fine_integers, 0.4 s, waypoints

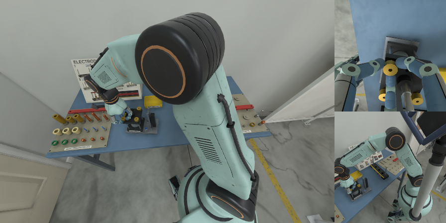R 427 267 1010, -1 0 -100, 69 -73 -1, 22, tips 0 -19 147, 18 9 147, -15 10 147. Base. Head -24 54. Camera 38 181 1520, 53 -24 -81, -41 -91 0
42717,26681,101008,-29140,-11614,109,2180,0,-1884,14717,1754,912,14702,-1526,971,14685,0,0,0,-4194,9484

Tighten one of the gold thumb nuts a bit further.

42669,26511,100924,-30137,-8643,96,1536,0,1070,12892,-1761,-988,12081,1494,-860,12268,12,-12,-5,-4192,9485
